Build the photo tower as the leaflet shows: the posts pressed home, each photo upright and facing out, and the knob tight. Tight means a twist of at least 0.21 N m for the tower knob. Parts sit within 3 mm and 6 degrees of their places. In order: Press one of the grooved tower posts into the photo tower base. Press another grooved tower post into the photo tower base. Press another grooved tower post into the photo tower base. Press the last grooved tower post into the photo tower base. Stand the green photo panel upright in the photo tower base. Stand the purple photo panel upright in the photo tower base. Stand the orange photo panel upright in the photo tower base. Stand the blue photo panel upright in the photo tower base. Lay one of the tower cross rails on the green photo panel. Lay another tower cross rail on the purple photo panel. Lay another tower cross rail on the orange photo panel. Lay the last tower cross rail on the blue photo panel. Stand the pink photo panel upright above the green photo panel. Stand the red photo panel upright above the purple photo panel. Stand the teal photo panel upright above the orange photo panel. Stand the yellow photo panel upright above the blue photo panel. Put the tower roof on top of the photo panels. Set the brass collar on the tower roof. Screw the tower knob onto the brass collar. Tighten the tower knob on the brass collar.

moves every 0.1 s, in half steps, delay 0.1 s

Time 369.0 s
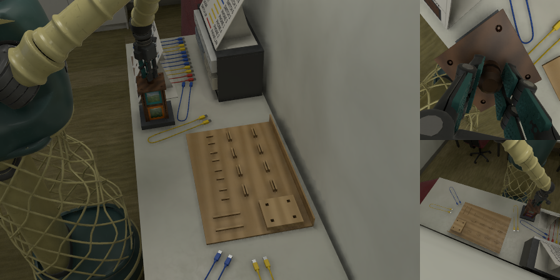C544 R425748613500600500570501429026e455603536

R504498499498606500500
R504498499498604500500e450458538
R502498500498604500500
R502498500498606500500e440458546
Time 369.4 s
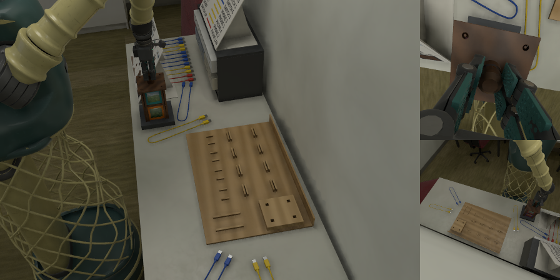C544 R425748613499600501490500401026e442592546

R502498500498606500500
R502498500498596500500e441466544
R502496500498578500500
R502496498498556500500
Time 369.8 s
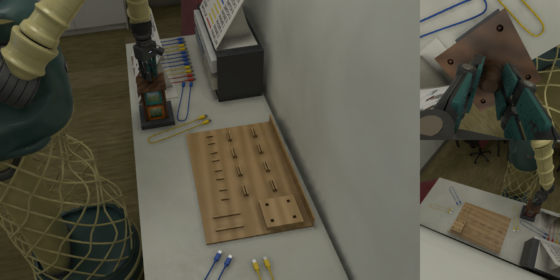C544 R425748613499600501428500431026e430585555

R502496498498528500500e486492509
R502496498498508500500
hold
hold
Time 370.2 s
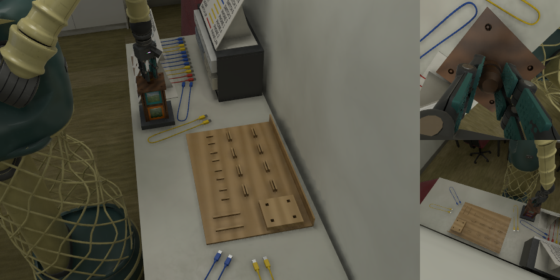C544 R425748613500600501420500440026e428584557

R502496500500500500518
hold
hold
hold
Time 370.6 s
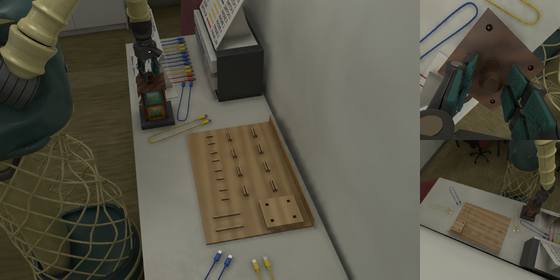C544 R425748613500600501420500440044e428584556

R498502500498494500500
R500502500498480500500
R500500500500464500500
R500500498502452500500e533516473
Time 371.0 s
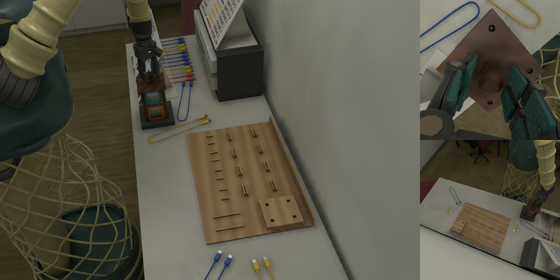C544 R425748613500600500429500429044e430585555

R500500498500436500500
R500500498500414500500e557532458
R502500500500398500500
R500500500500392500500e562544453
